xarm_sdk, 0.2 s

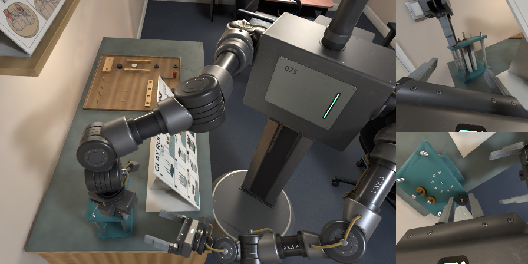R 645 -277 173, 0 0 -100, -28 96 0, 32. L 600 -182 121, 29 -96 0, -83 -25 -50, 110. Base. Camera 808 41 920, -56 -31 -77, -56 83 7
right.set_servo_cartesian([644.9, -277.4, 172.7, -179.9, -0.1, -164.0])
right.set_gripper_position(249)
left.set_servo_cartesian([600.3, -182.1, 120.8, -89.5, -60.0, -163.8])
left.set_gripper_position(850)
base.move(0.0, 0.0, 0.0)

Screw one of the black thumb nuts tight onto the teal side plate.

right.set_servo_cartesian([645.1, -277.4, 172.4, -179.9, -0.1, -164.5])
right.set_gripper_position(2)
left.set_servo_cartesian([600.2, -182.4, 120.9, -89.5, -60.0, -163.7])
